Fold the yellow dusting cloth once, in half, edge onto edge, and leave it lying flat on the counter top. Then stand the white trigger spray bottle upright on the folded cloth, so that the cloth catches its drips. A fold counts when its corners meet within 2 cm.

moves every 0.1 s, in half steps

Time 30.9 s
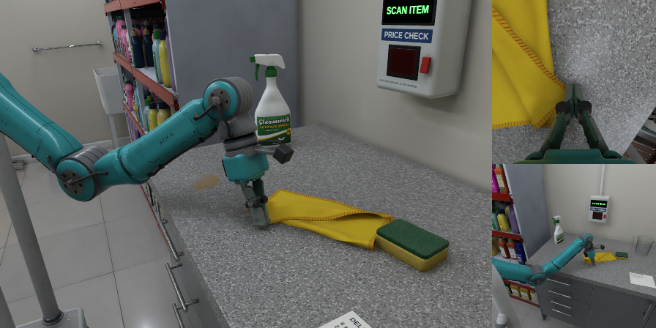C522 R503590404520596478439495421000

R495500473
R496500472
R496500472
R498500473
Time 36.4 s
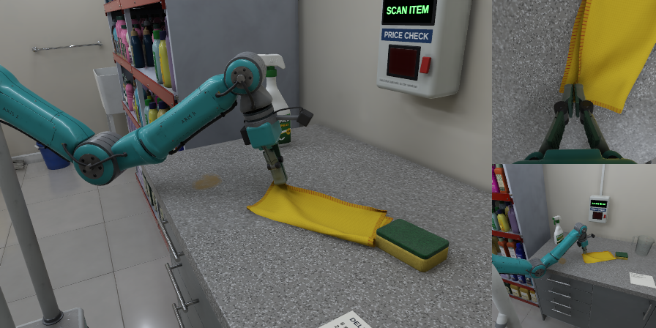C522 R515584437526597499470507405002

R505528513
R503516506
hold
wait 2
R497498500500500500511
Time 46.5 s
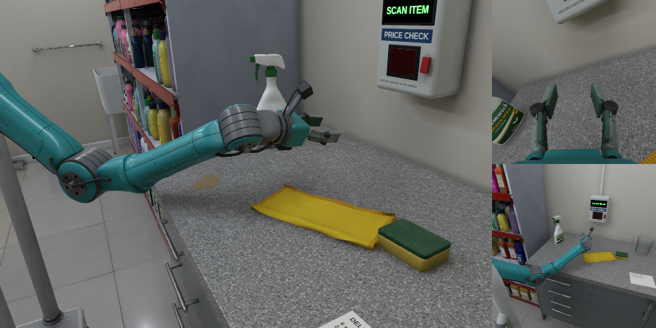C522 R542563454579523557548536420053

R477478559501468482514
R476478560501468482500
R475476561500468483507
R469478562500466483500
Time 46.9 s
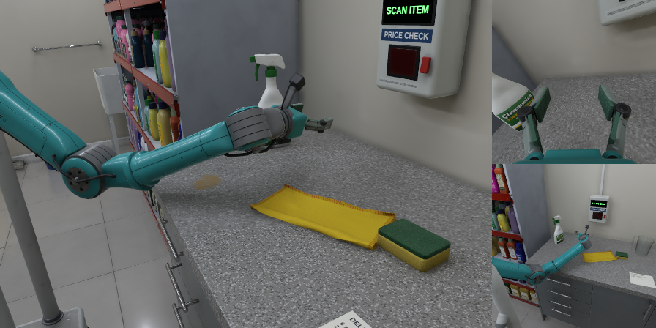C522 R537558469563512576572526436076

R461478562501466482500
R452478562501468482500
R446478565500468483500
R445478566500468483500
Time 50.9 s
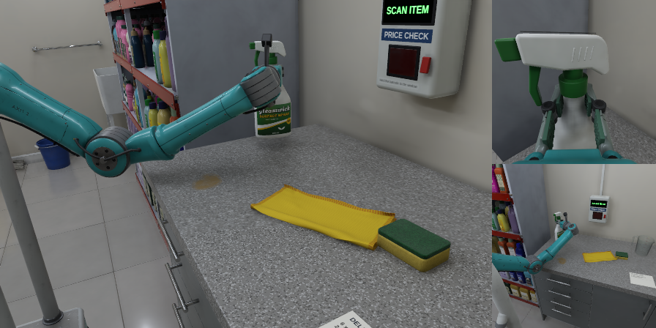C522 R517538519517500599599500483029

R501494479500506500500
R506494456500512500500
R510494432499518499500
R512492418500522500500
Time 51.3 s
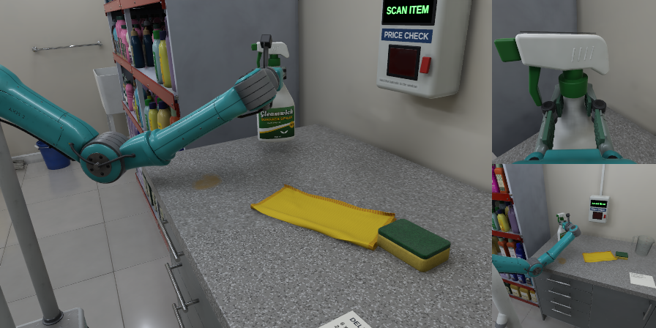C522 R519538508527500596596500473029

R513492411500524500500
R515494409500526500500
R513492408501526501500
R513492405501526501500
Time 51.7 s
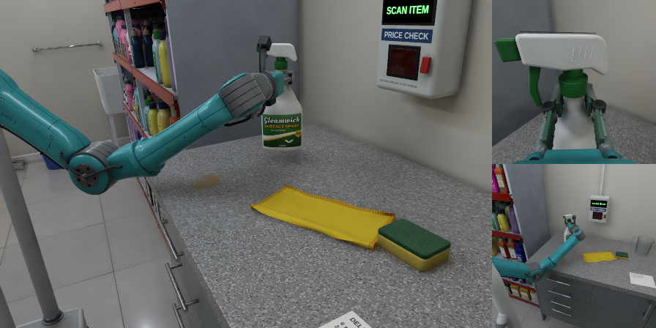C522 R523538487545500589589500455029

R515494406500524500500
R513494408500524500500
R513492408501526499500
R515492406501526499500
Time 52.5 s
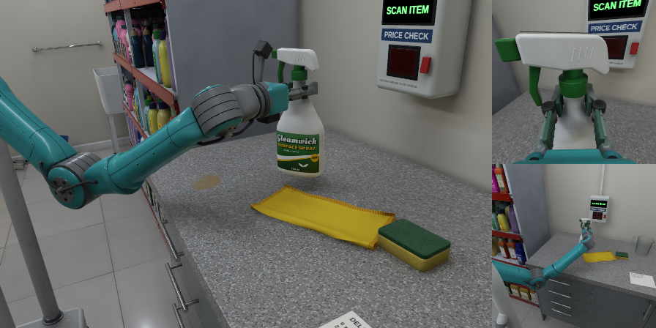C522 R530538445575500566566500425029

R513492405500526500500
R512492406500526500500
R512494412500526500500
R511500419500524500500
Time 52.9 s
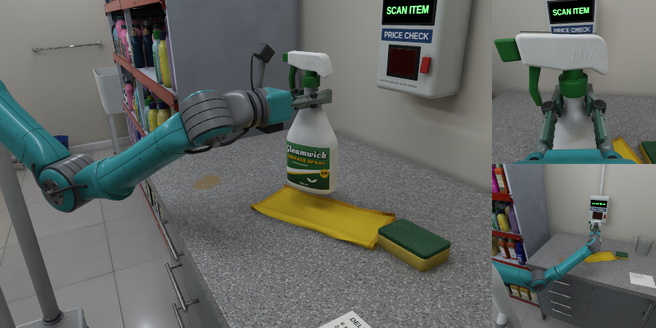C522 R533538425586500550550499414029

R510512438501516501500
R506524456501510501500
R501528476
R498528487
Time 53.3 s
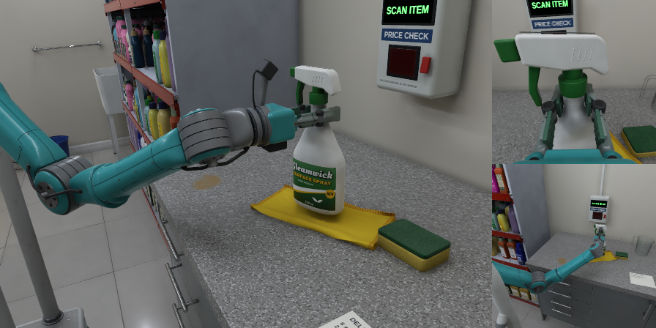C522 R535544416590500545545500410029

R498522496
R497514500
R497504500
hold
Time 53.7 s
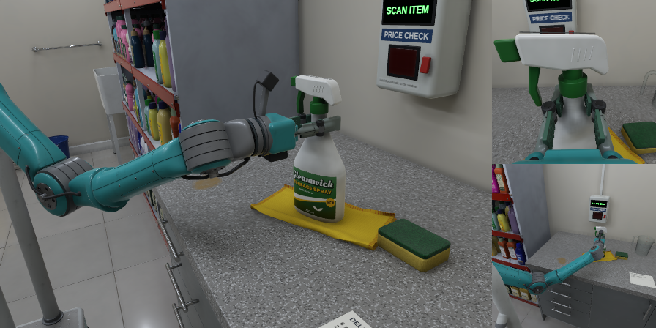C522 R535547415590500545545500410029

hold
hold
R499500501500500500514
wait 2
R496500502
hold
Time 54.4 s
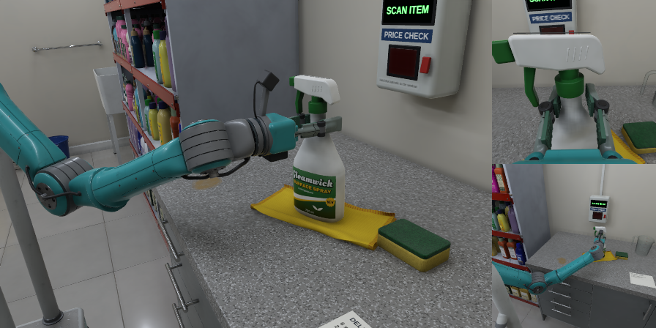C522 R535547415590500544544501410042

R497500500
hold
hold
R489502497499500499512
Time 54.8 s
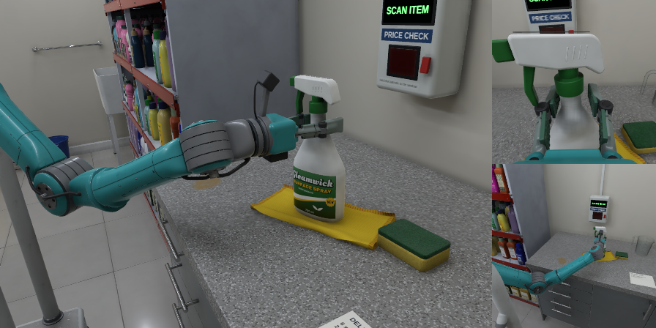C522 R535548415590500545545500410046

R473504491
R457502481500500500519
R443500473
R434496471500500500525
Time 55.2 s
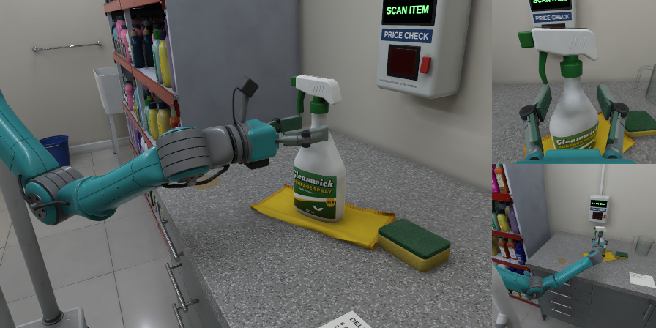C522 R525548410590500544544500410073

R431496468
R438496472500498500518
R451498479
R470496488
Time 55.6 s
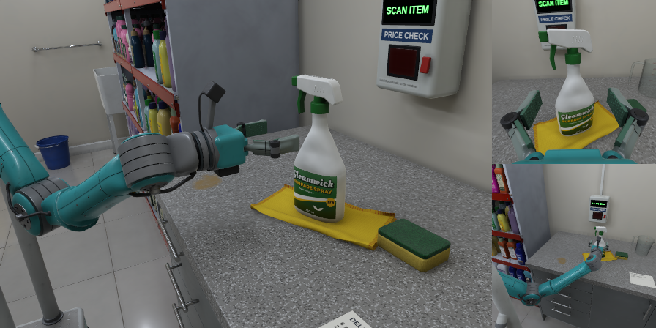C522 R514548405590501544544500410096

R487496496
hold
hold
hold
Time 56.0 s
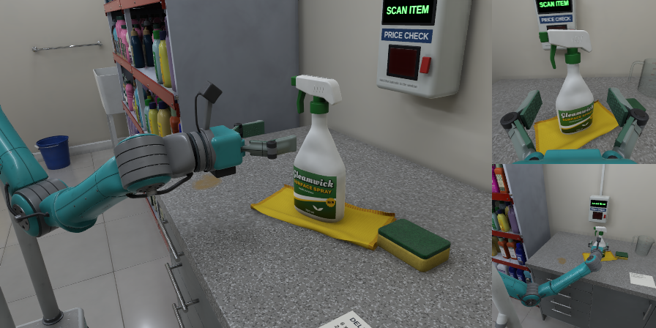C522 R512548404589500545545500411096

hold
hold
hold
hold
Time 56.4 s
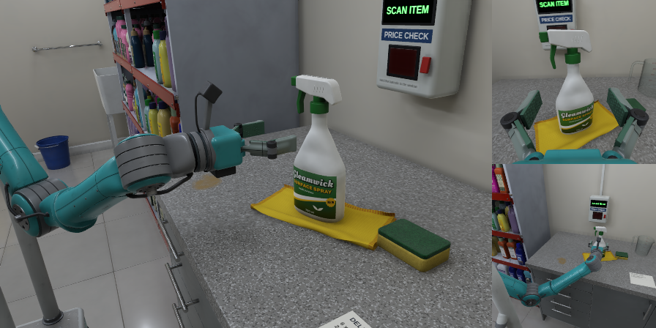C522 R512548404589500545545500411096

hold
hold
hold
hold
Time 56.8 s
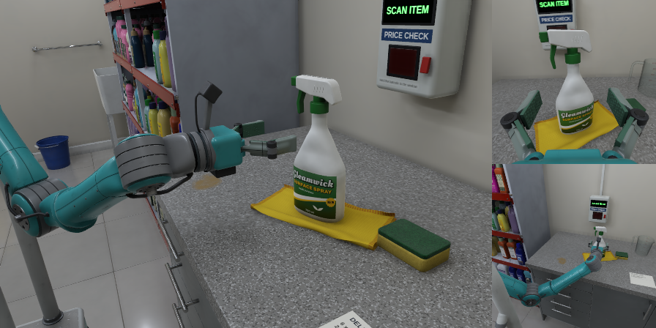C522 R512548404589500545545500411096

done
